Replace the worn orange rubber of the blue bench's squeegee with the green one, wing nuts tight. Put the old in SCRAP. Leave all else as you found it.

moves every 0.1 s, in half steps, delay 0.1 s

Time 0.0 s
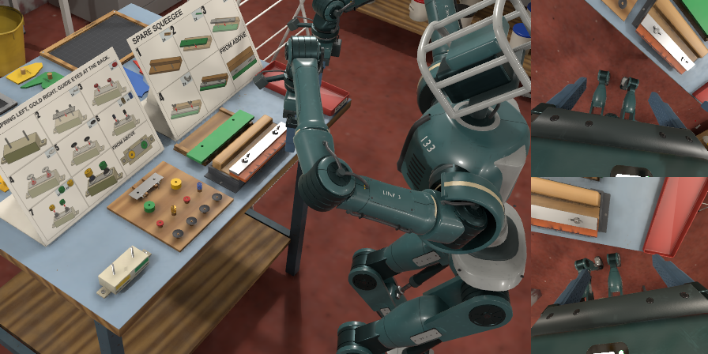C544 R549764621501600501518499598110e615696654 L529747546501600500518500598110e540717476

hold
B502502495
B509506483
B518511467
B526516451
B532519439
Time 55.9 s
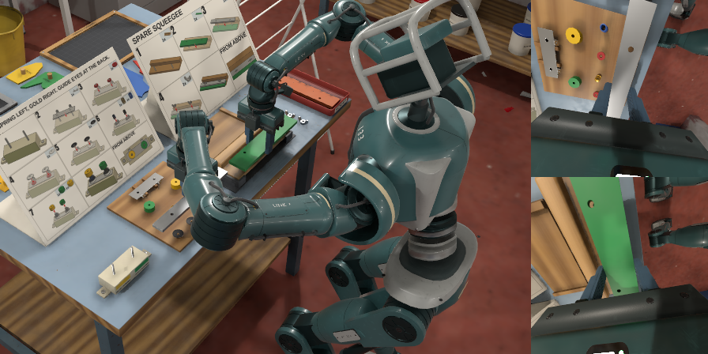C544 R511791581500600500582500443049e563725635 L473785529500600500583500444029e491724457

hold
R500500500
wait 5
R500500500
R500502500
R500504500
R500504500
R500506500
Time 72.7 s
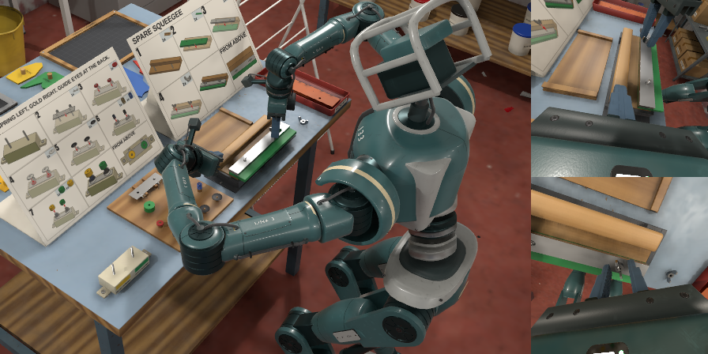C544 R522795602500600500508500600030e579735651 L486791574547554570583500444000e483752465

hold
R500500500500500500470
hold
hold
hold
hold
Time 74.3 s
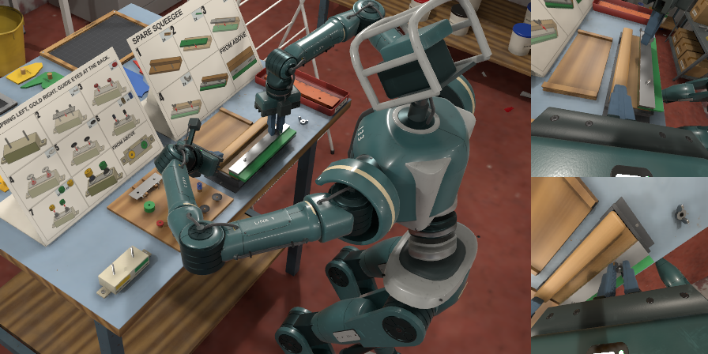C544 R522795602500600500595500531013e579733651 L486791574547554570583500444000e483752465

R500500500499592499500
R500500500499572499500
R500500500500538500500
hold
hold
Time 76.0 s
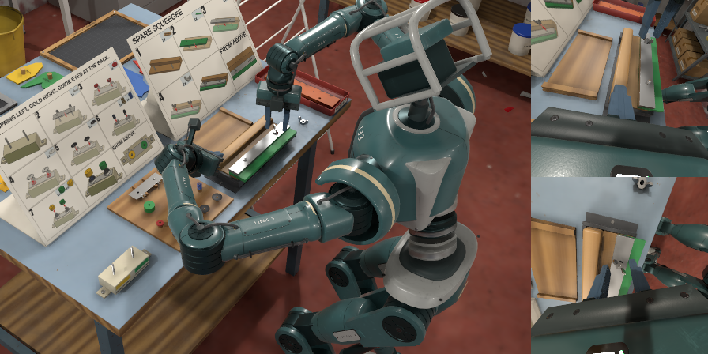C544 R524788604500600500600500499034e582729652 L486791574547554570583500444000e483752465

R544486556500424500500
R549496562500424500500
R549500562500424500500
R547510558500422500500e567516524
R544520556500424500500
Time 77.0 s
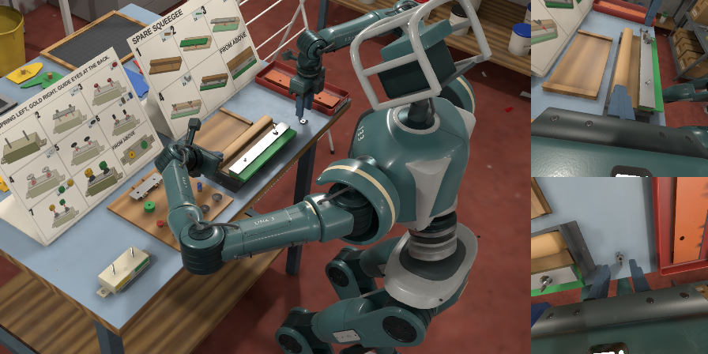C544 R543799628500600500556500583034e608740663 L486791574547554570583500444000e483752465

hold
hold
hold
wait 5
R500512500
R500524500
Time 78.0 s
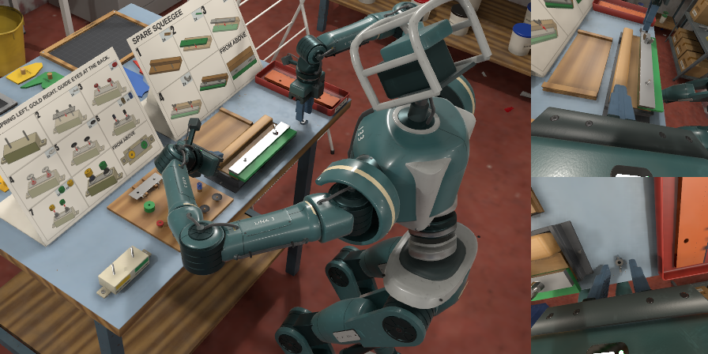C544 R543802628500600500557500582034e608741663 L486791574547554570583500444000e483752465

R500530500
R500528500
R500518500
hold
hold
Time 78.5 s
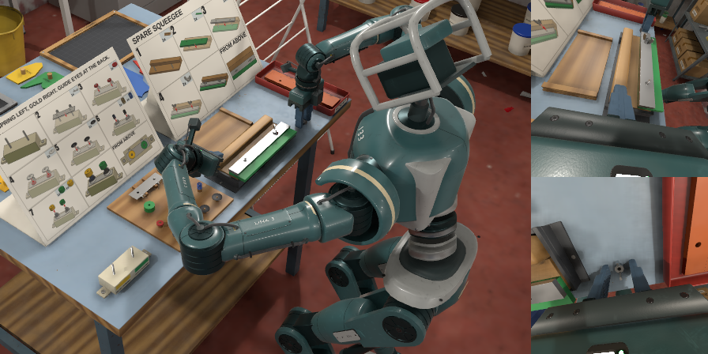C544 R543806627500600500557500582034e608743663 L486791574547554570583500444000e483752465

R500500500500500500466
hold
hold
hold
hold
hold
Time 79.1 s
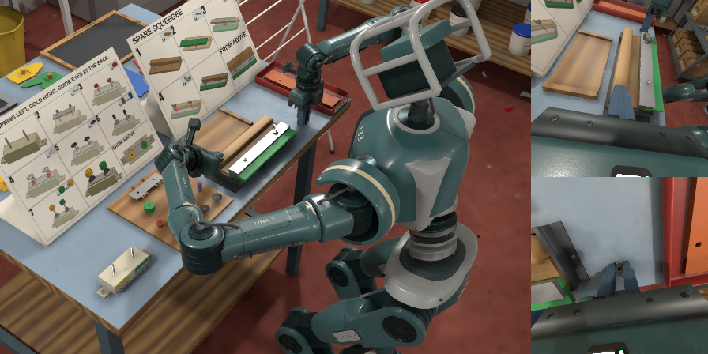C544 R543806627500600500557500582014e608743663 L486791574547554570583500444000e483752465

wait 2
R500488500
R499470499
R496444496e501470499
R491424489
R478422470500500500500
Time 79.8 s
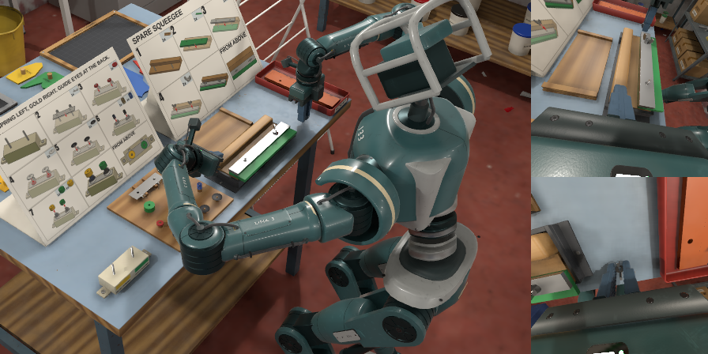C544 R542798627500600500557500582014e608738663 L486791574547554570583500444000e483752465

R463434448
R446458428
R435480413e402478463
R431496406e398484455
R429500405e401486446
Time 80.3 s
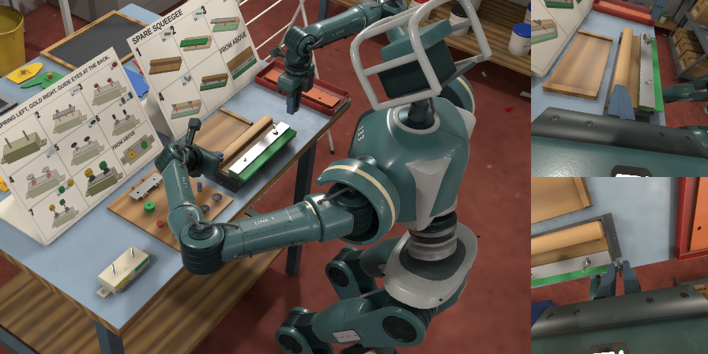C544 R528786608501600501557499582014e586731654 L486791574547554570583500444000e483752465

R431502403e404492439
R429502405e411492432
R429502405
R432502408
R440508420
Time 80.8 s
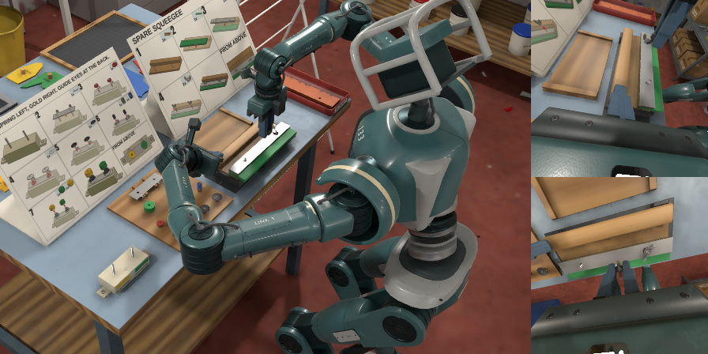C544 R511786585501600501557499582014e562729635 L486791574547554570583500444000e483752465

R451516435
R469522462
R486522485499500501500
R496514499
hold
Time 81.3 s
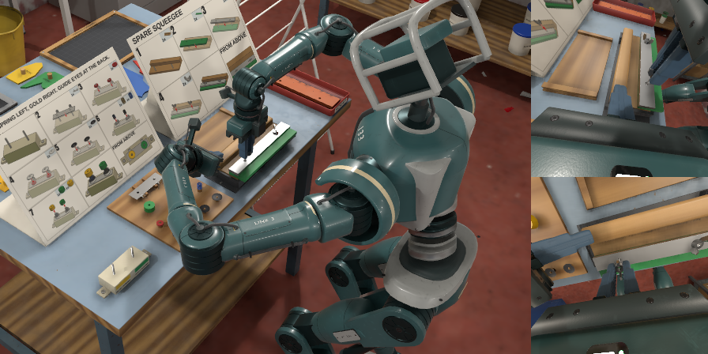C544 R503790573500600500557500582014e555732627 L486791574547554570583500444000e483752465

hold
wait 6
R499502501
R499504501
R497506500
R497506500
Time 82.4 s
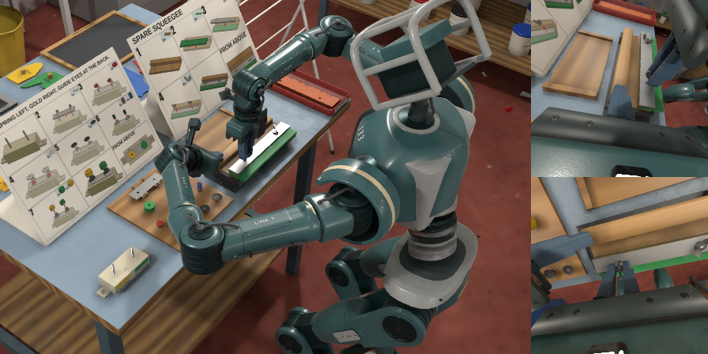C544 R502791573500600500557500582014e555733627 L486791574547554570583500444000e483752465

R500508500
R500510500
R500508500
hold
hold
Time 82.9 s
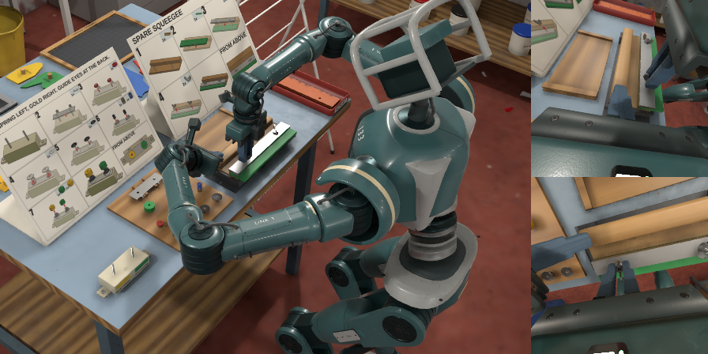C544 R502793573500600500557500582014e555734627 L486791574547554570583500444000e483752465

hold
R500506500
R499510501500508500500
R499508501500546500500
R500502500500586500500
R500502500500606500500
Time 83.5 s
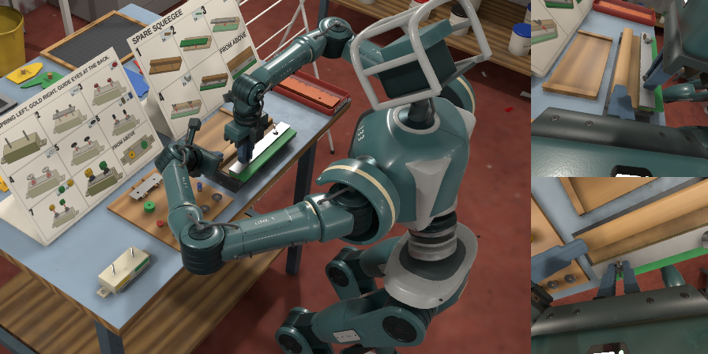C544 R502794573500600500585500552014e555733627 L486791574547554570583500444000e483752465

R500502500500604500526e501482496
R500502500500568500500
hold
hold
hold
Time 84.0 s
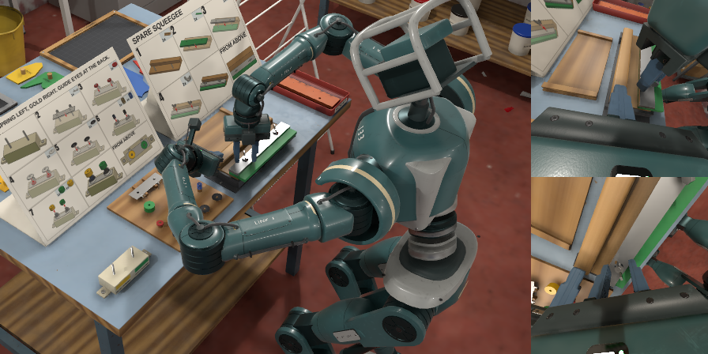C544 R503794573500600500599500515040e555731626 L486791574547554570583500444000e483752465

hold
R500498503
R507490519500496500500
R518482537500492500500
R534486541500486500500
R545496524500482500500
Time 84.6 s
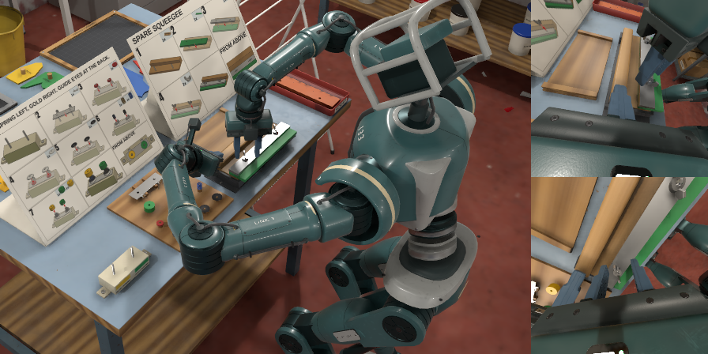C544 R505792578499600500598501519040e559730632 L486791574547554570583500444000e483752465

R545502486500482497500
R533502451500482497500
R501502439501480499500
R470500452500480500500
R447500496499480499500
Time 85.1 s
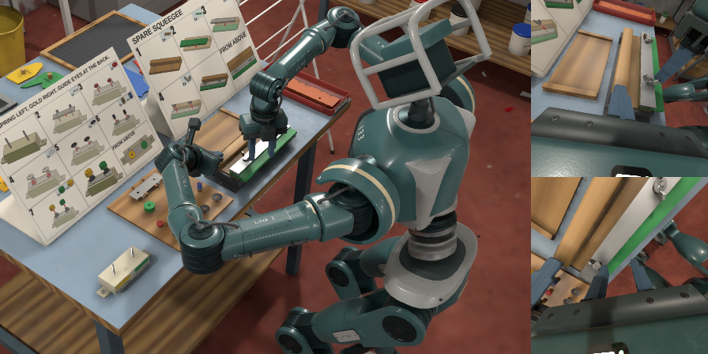C544 R510792571500600501593500537039e557730628 L486791574547554570583501444000e483752465

R445500537497480500500
R470502564499482501500
R503502569500482503500
R538502536501480501500
R553502494503482500500
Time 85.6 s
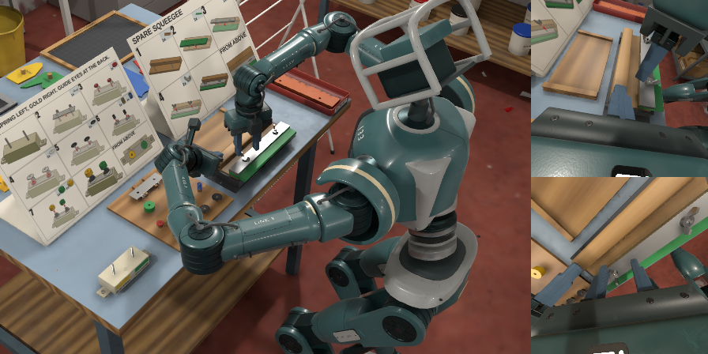C544 R505792582500600499586501551040e560732634 L486791574547554570583500444000e483752465

R543502458501482499500e500488494
R516500440500480500500
R477500453499480499500
R445500486499480499500
R439500526499482499500
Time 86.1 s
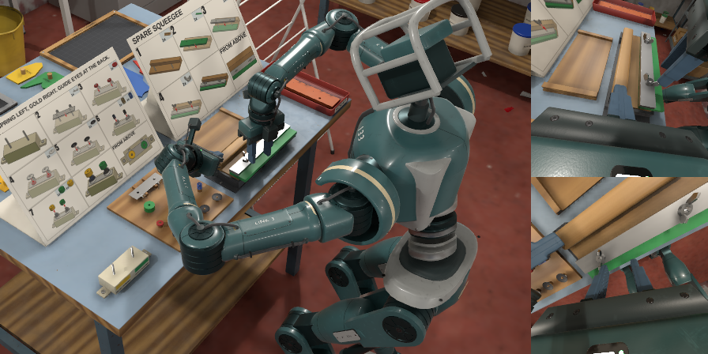C544 R509792573500600500576500565039e556732629 L486791574547554570583501444000e483752465

R454500558499482501500
R492502563500482503500
R532502542501482501500
R554502503501482499500
R553500467501480499500
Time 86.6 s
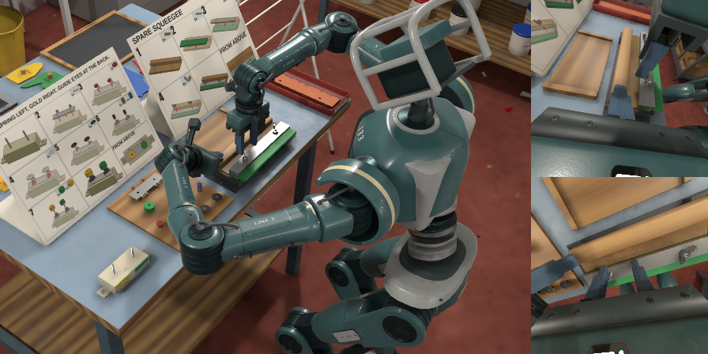C544 R507792583500600500562500578040e561733635 L486791574547554570583500444000e483752465

R521500446500480500500
R484500448500480500500
R448502478499480499500
R431502511497480500500
R447502544499482501500
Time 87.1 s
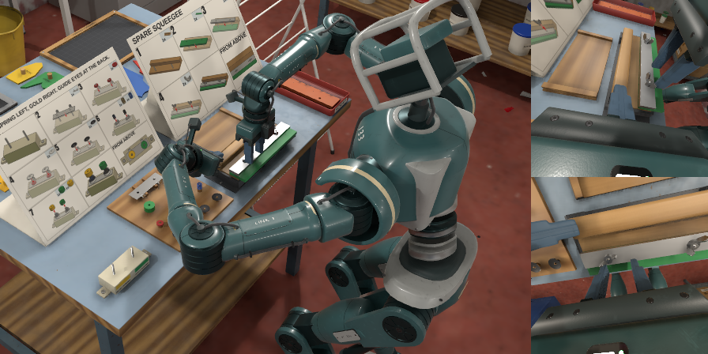C544 R504792575500600500548500588040e556734628 L486791574547554570583501444000e483752465

R482502559501482501500
R525500544501482501500
R555500519500482500500e532488539
R555500480500482500500
R536502454501482499500
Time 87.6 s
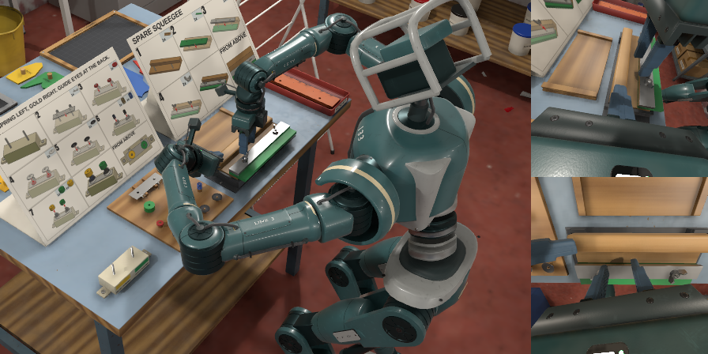C544 R507792583500600500533500595040e561733635 L486791574547554570583500444000e483752465

R489502450500480500500
R451502467500480500500
R440500495499482499500
R449500519499486501500
R470502522499492501500
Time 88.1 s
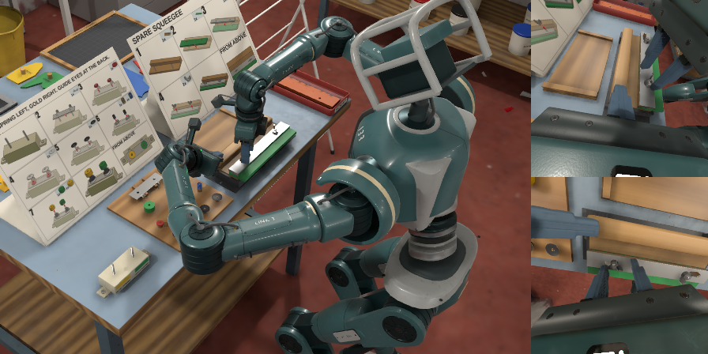C544 R501792576501600500516500599040e555735627 L486791574547554570583500444000e483752465

hold
R497500503
hold
R501500499
R513504482
R525508466500500500490
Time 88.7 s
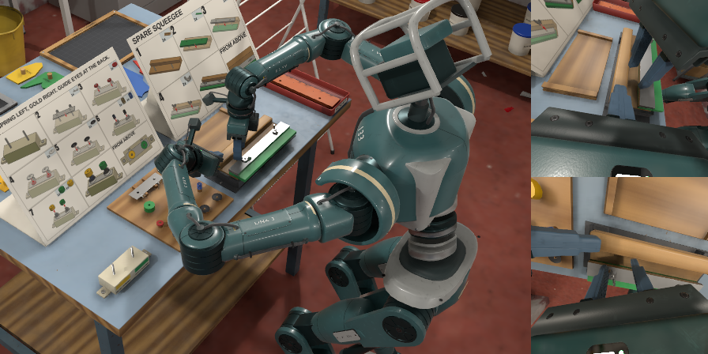C544 R499793578500600500514500599040e555735627 L486791574547554570583500444000e483752465

R520510472
R508510488
R501508499
hold
hold
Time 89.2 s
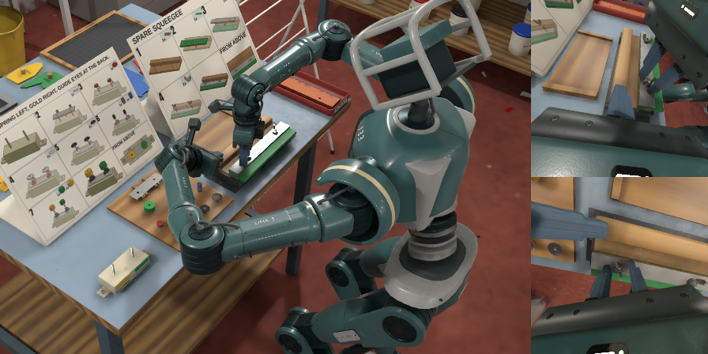C544 R502795573500600500514500599030e554736627 L486791574547554570583500444000e483752465

R500500500500500500470
hold
hold
hold
hold
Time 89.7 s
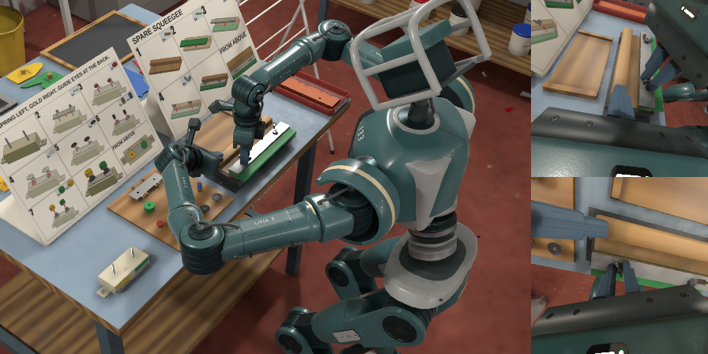C544 R502795573500600500514500599014e554736627 L486791574547554570583500444000e483752465

hold
R499500501500506500500
R499500501500538500500
R499500501500572500500
R499500501500588500500
R499500501501590499500
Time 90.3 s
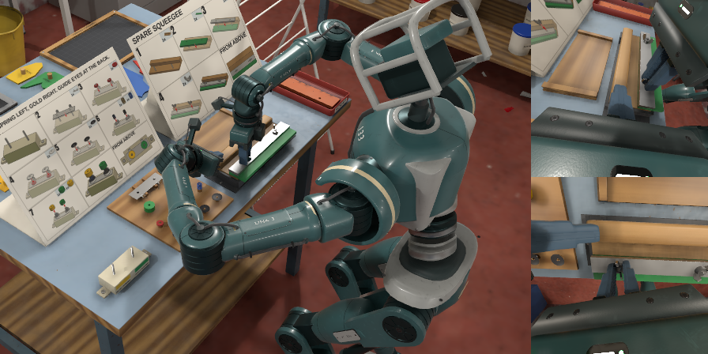C544 R502795573500600500553500585014e555735627 L486791574547554570583500444000e483752465

R499500501501592499500
R499500501500590500500
R499500501500592500500e501482496
R499500499500592500500
R500500497500592500500
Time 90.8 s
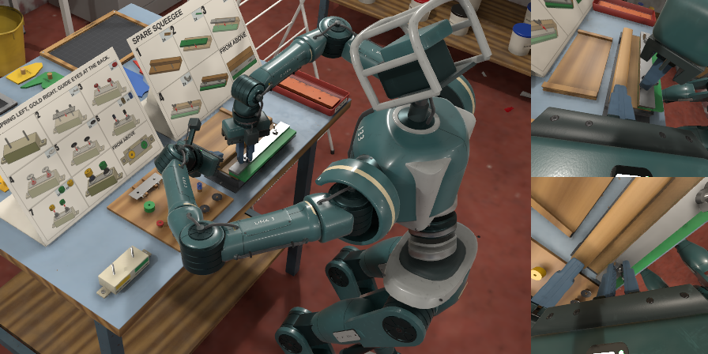C544 R502795574500600500599500517013e555731626 L486791574547554570583500444000e483752465

R499500499500586500500
R499500499500556500500
R499500499499524501500
hold
hold
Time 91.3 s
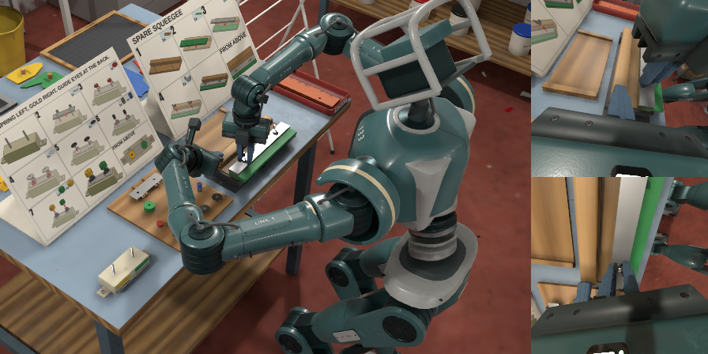C544 R502795574500600500597500477013e555730626 L486791574547554570583500444000e483752465

R499500499500502500527
hold
hold
R499500501
hold
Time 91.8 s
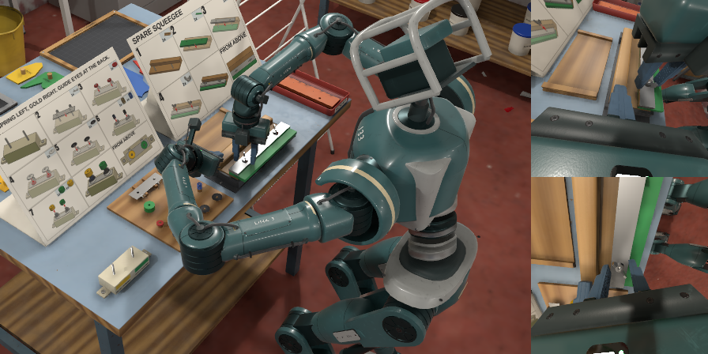C544 R502795573500600500597500476040e555730626 L486791574547554570583500444000e483752465

hold
R500500500
R500490500
R500474500 L500502500
R506452502 L500488500
R516438509499500501530 L500470494499500501540
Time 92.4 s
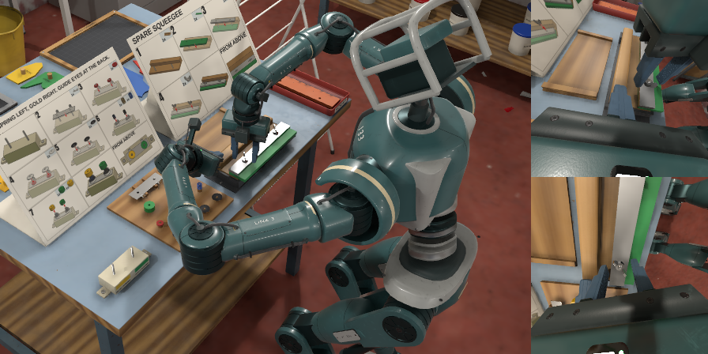C544 R502791574500600500597500476040e556728626 L486791574547554570583500444000e483752465

R538444523 L497442473500500500540
R562460539 L496426448500500500540
R581474553 L491424425500500500540
R591478560 L492430418500500500540
R596482561 L495450434499500499540
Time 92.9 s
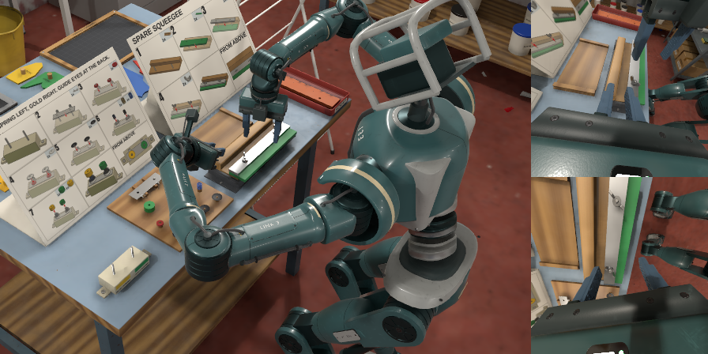C544 R517779583499600500597501476070e570722640 L485775561546554570583501444029e489747452

R596484561e590486561 L496468459500500500536
R594484563e594494557 L498486482
R594482563e599500551 L500496494
R587484556 L500500500
R575486548
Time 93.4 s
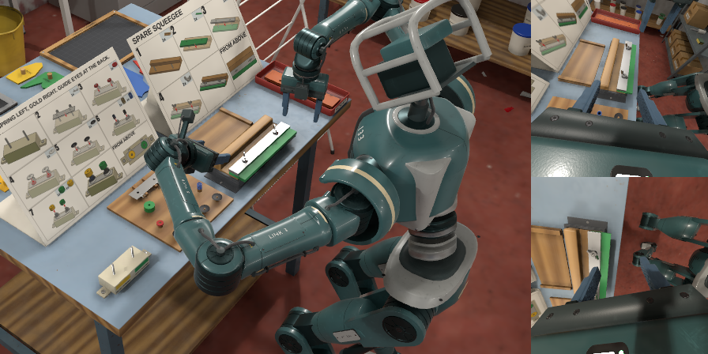C544 R542775599499600500597501476070e596721655 L484769554546554570583501445069e491746448

R554492535
R534496522
R515498510
R504498504501500499500
R500500500
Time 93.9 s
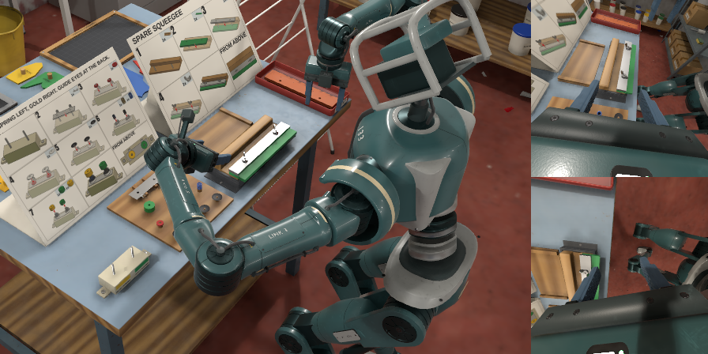C544 R552773606500600500597500476070e605723659 L484769554546554570583501444069e491746448

hold
hold
hold
hold
hold
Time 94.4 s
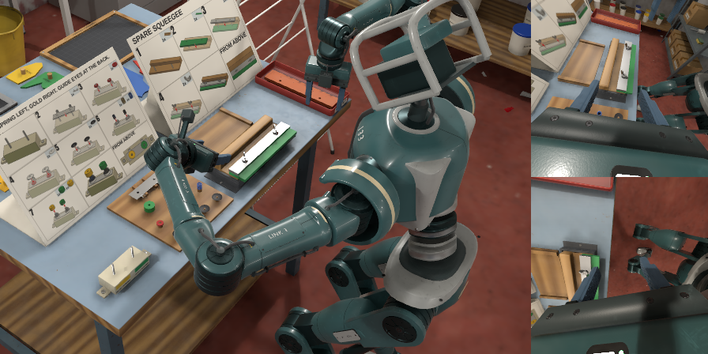C544 R552773606500600500597500476070e605723658 L484769554546554570583501444069e491746448

hold
hold
hold
hold
hold
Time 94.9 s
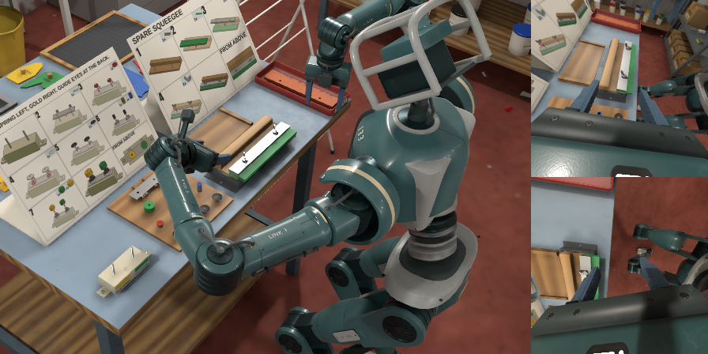C544 R552773606500600500597500476070e605723658 L484769554546554570583501444069e491746448

done
